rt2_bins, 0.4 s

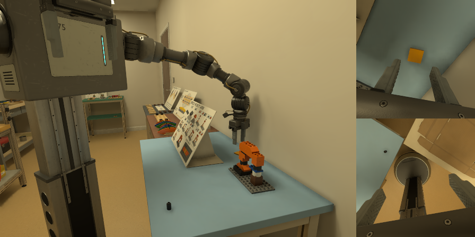R 363 -132 487, 0 0 -100, 0 -100 0, 110. L 478 604 74, 0 0 -100, 42 91 0, 52. Camera 739 -378 439, -53 81 -23, 84 54 -3

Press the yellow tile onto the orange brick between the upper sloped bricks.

0 128 128 128 128 128 128 0 128 128 109 128 128 128 135
